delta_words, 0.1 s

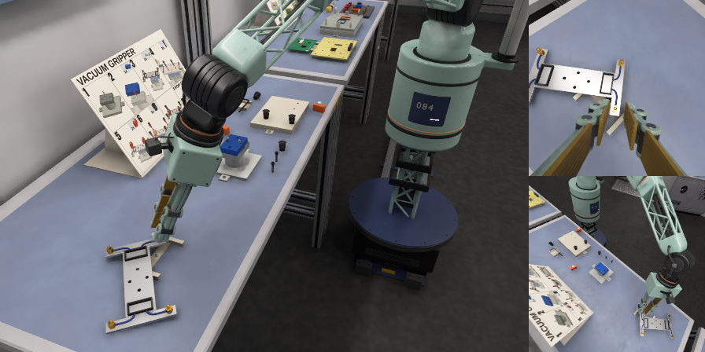R -218 615 662, -39 92 -4, -28 -7 96, 29. Base. Camera 682, 0 59 81, 100 0 0

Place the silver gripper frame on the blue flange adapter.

R down 1 tipaway 0
